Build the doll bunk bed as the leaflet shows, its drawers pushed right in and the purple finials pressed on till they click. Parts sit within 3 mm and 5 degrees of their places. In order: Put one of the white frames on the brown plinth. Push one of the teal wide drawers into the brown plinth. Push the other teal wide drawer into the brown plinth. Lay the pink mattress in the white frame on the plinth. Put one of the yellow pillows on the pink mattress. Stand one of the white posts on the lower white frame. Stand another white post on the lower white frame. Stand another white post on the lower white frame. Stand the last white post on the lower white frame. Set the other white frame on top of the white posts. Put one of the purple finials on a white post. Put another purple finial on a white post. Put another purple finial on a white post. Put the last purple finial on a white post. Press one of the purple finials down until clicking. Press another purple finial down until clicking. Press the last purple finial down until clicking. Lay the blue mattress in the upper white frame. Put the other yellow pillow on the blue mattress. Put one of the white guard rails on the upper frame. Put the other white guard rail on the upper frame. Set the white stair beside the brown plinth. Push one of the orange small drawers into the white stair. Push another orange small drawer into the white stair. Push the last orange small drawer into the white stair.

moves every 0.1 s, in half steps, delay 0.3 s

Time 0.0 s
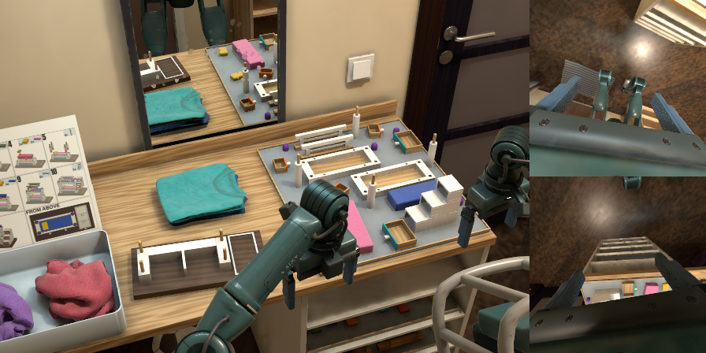C541 R610743476499600500411499455110e673689436 L523738437500600500589500545110e477716389

hold
R500496500 L500496500
R500486500e500486500 L500486500e500486500
R500474500e500472500 L500474500e500472500
R500462500e500462500 L500462500e500462500
R500454500e499458498 L500452500e503456501
R500448500e499456498 L500448500e503454501
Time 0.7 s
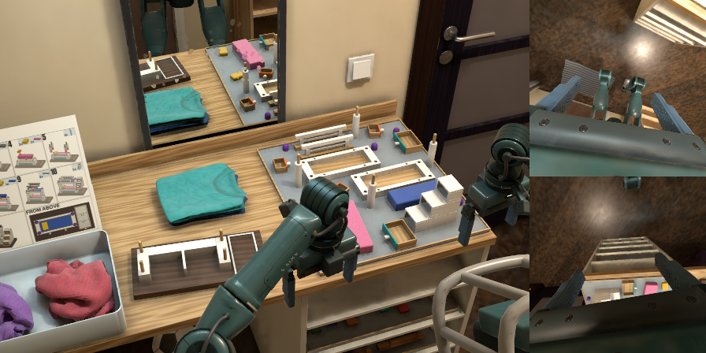C541 R610740476499600500411499455110e673686436 L523735437500600500589500545110e477713389

R500454500e500458500 L500454500e500456500
R500458500e500458500 L500460500e500458500
R500460500e500458500 L500460500e500460500
R500460500e500458500 L500460500e500460500
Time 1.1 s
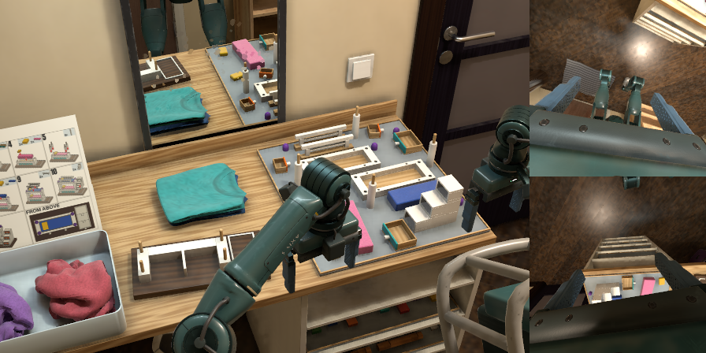C541 R610730476499600500411499455110e673677435 L523725437500600500589500545110e477703389

R500458500e500458500 L500458500e500458500
R500460500e500460500 L500460500e500458500
R500460500e500460500 L500460500e500460500
R500460500e500460500 L500460500e500460500
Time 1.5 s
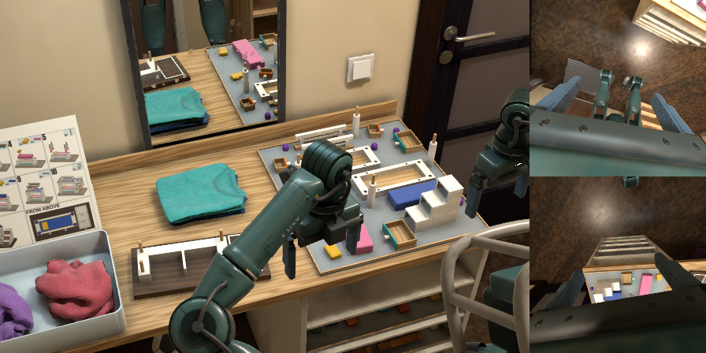C541 R610721476499600500411499455110e673668435 L523716437500600500589500545110e477694389

R500460500e500460500 L500460500e500460500
R500462500e500460500 L500462500e500460500
R500462500e500460500 L500462500e500462500
R500468500e501462502 L500468500e497464499
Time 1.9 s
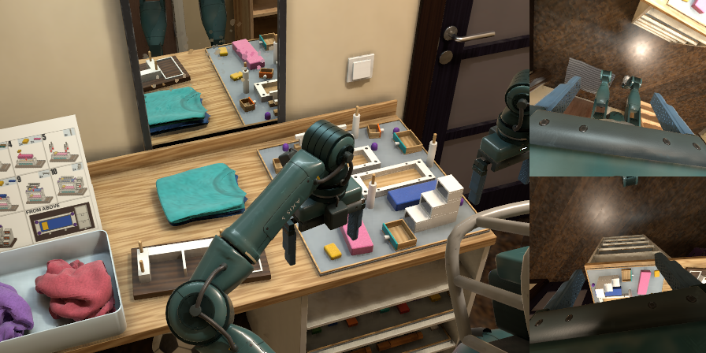C541 R610712476499600500411499455110e673659435 L523707437500600500589500545110e477686389

R500478500e502470503 L500478500e497472499
Re501486502
hold
hold
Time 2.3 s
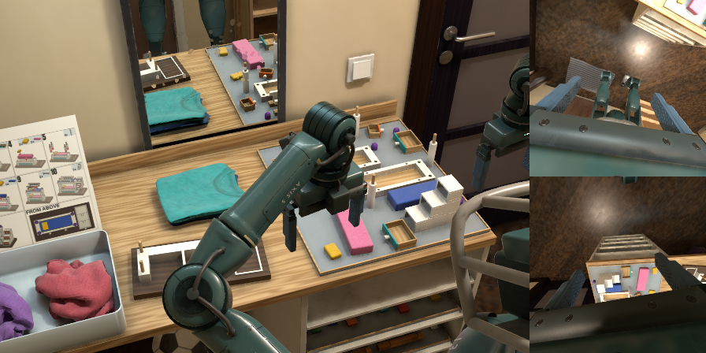C541 R610705476499600500411499455110e673652436 L523700437500600500589500545110e477678389

hold
hold
hold
R503498501
R507498500500502500500
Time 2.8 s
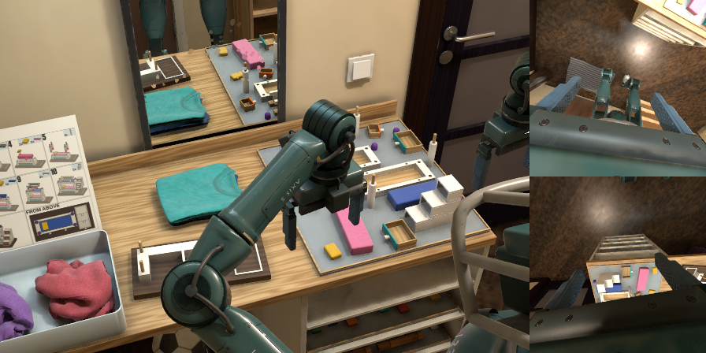C541 R610705476499600500411499455110e673651436 L523700437500600500589500545110e477678389

R514496504501506502500
R519494505501508502500
R526494506502508503500e519502485
R533494506502510503500e525502479
R541492507503514505500e528506477
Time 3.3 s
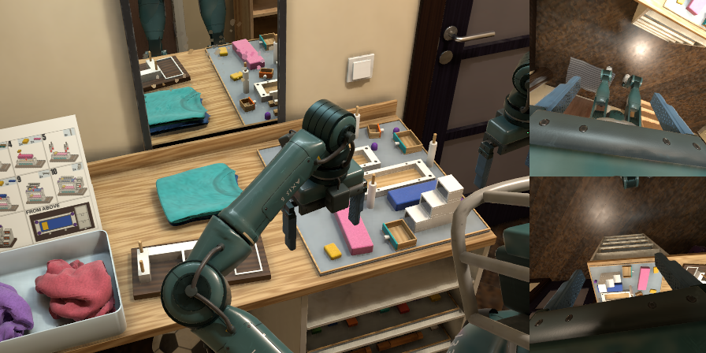C541 R612705476498600501410498457110e675652435 L523700437500600500589500545110e477678389

R543492507503516505500e533510477
R548494507501516506500e534514476
R553496504501516506500e538520474
R555500503501518509500e541524472
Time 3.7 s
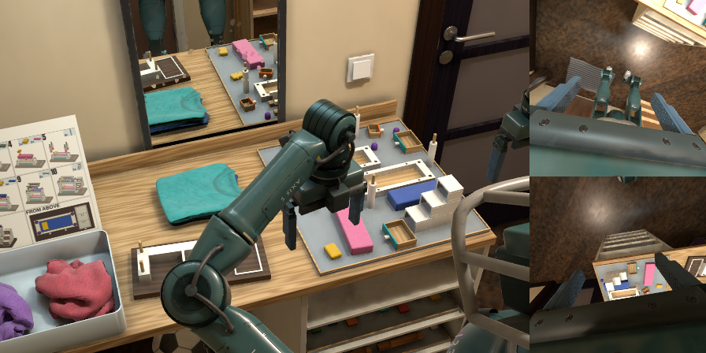C541 R619703478495600503406496465110e682653430 L523700437500600500589500545110e477678389

R554504501499518510500e541528472
R553508500499518510500e541532472
R552512498498518513500e542538473
R548516495496516514500e542544476
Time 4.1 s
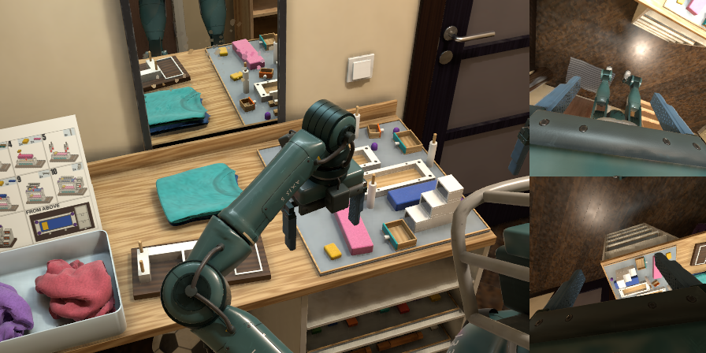C541 R629703478490599504403491476110e688657425 L523700437500600500589500545110e477678389

R543522494495514515500e539550480
R535528494493514516500e535554485
R527532494493512516500e533558490
R517536493493508516500e528560496
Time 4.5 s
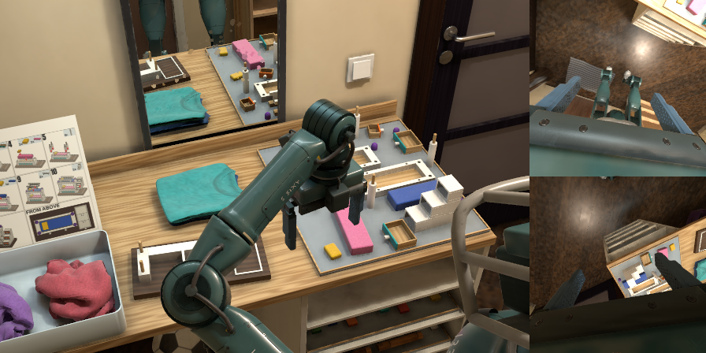C541 R641706478479598504403480490110e700669419 L523700437500600500589500545110e477678389

R505538493491504517500e523562503
R494538494491500517500e516564512 L500500500
R484538496492498514500e510560517
R474536494491496512500e503560526
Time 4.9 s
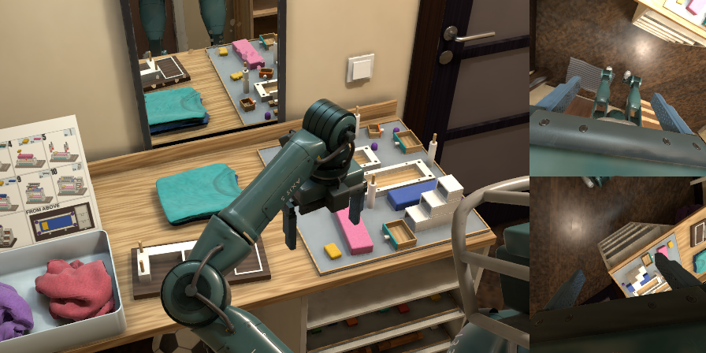C541 R646712477469595501405469498110e705678417 L523700437500600500589500545110e477678389

R465532495491492512500e499558531
R458528494492488509500e493550536
R452524493494486506500e489542541
R448520493496484505500e482536545
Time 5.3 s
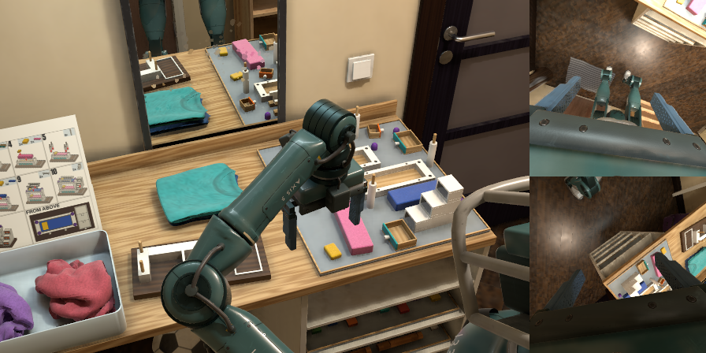C541 R641721475457590494410457500110e707695422 L523700437500600500589500545110e477678389

R445514492497484502500e477530548
R444512491499482498500e472520548 Le502498499
R444506491502482496500e468512548
R443500489503480494500e466500549 Le499500498
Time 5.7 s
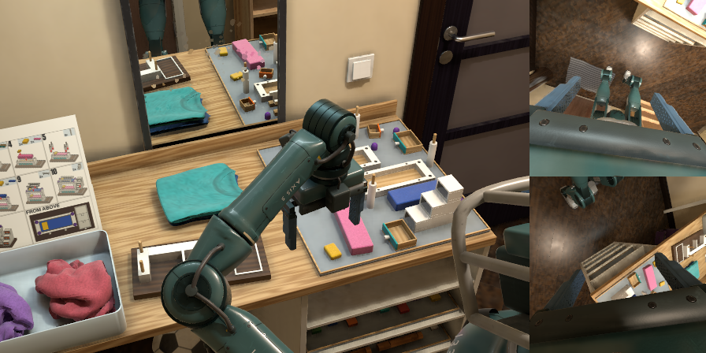C541 R631726474454588485412453492110e703703432 L523700437500600500589500545110e477678389

R447500489504482491500e466490545
R455496489506484490500e467482539 Le499496498
R462496490507484489500e465478536
R466494492508486486500e468474532
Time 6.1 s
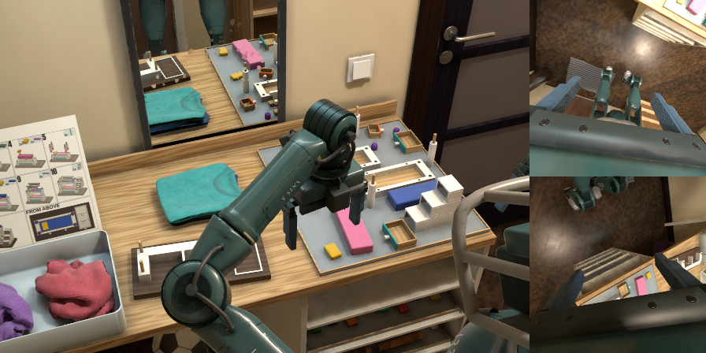C541 R619727471460590480412456479110e696703442 L523700437500600500589500545110e477677388

R470494492510488485500e469466527
R475492493512488484500e472466523
R481490495512490484500e474466519
R486492496510492485500e476462514
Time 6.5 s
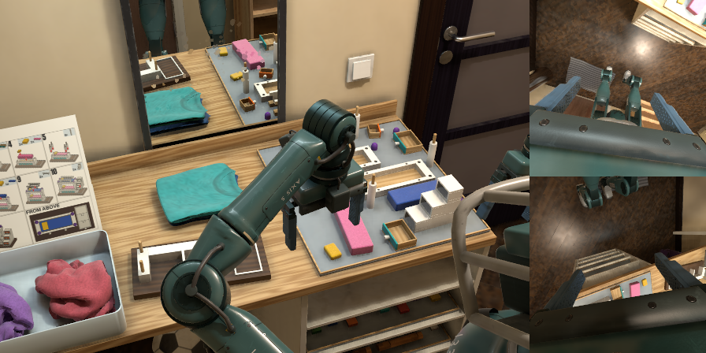C541 R611726469471594481412467467110e689697449 L523700437500600500589500545110e477678388

R490492499511494487500e479460507
R493490500511494487500e481464506
R496490500511496487500e482470505
R498492501509498488500e485470502
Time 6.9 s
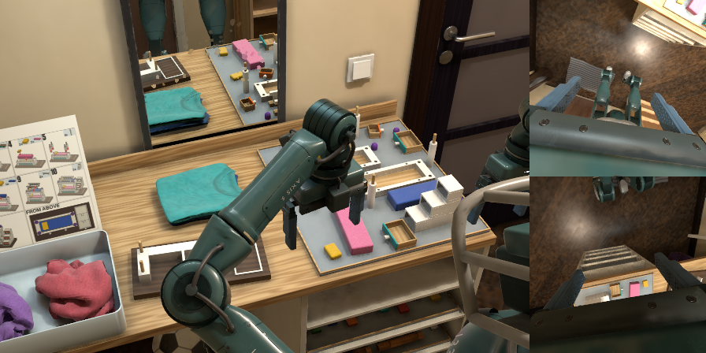C541 R608724468484598488411480459110e684689453 L523700437500600500589500545110e477677388

R498492501509498488500e488472500
R501492502508500491500e490474499
R501494502508500493500e492480498
R501496502504500495500
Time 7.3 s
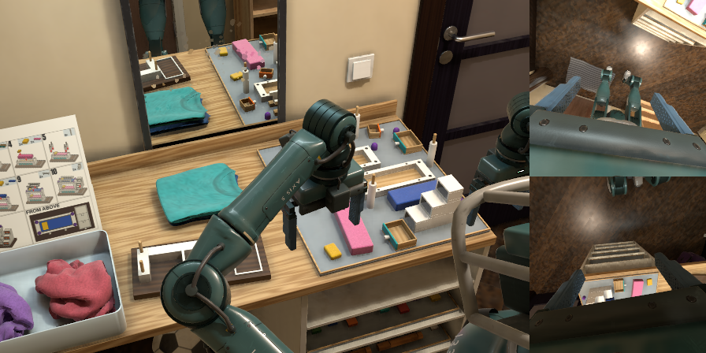C541 R607722469493600495411492456110e680683453 L523700437500600500589500545110e477678388

R500498500502500496500
R500498500
hold
hold
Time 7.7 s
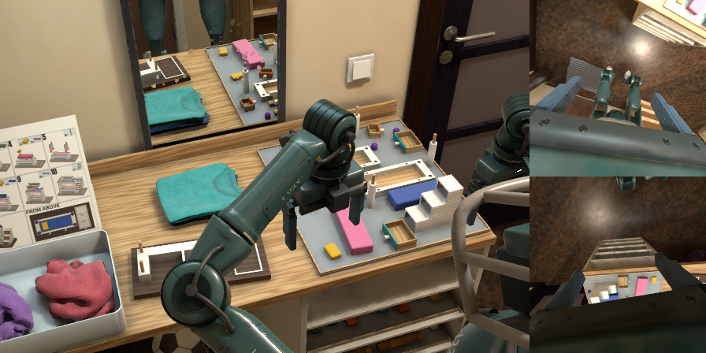C541 R607721469498600499411498455110e679680453 L523700437500600500589500545110e477678388

hold
B503499504
B511497513
B522494526
B534491540
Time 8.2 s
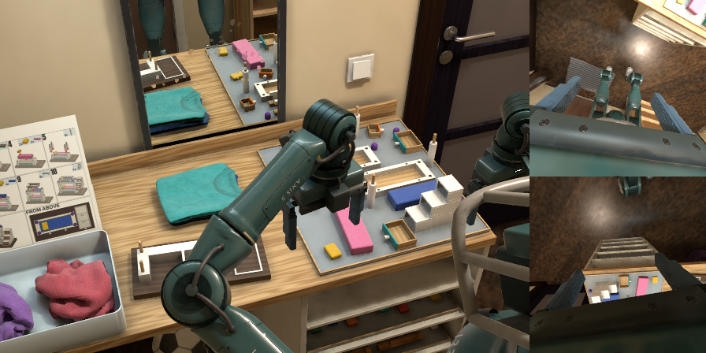C541 R607721469499600500411499455110e678680454 L523700437500600500589500545110e477678388

B544489552
B552487561
B558486568
B562486573
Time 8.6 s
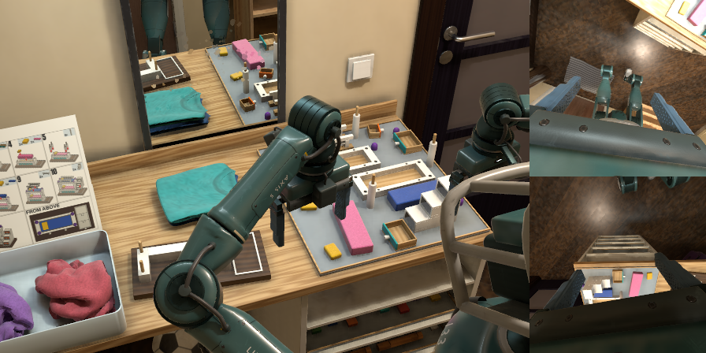C541 R595721481499600500415499447110e664680476 L514700441500600500585500553110e471678389

R498500501 B565486576
B565486576
B561486573
B556487568
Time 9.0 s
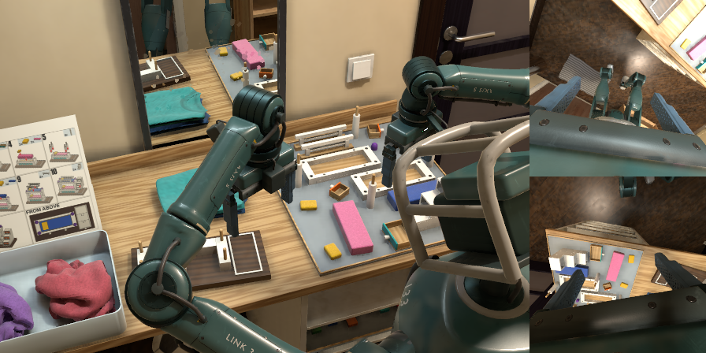C541 R562721504499600499428499431110e630680515 L491700449500600500572500569110e459678389

B551488561
B543490551
B534492540
B523494528
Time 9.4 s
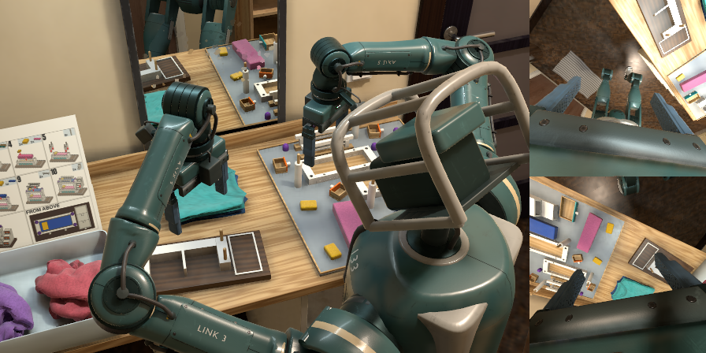C541 R524721521499600499444499417110e589680545 L466700452500600500556500583110e449678386

B511497514
hold
hold
hold
